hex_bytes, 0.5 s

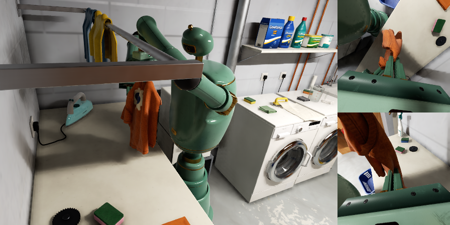R -157 444 1044, 13 48 -87, -98 -6 -17, 3. L -77 310 946, 0 100 0, -64 0 -77, 5. Base. Camera 1638, 4 44 90, 100 -9 0

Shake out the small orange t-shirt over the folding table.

89D78557C8FA548762F998487998847FD8189F0F5C800800800
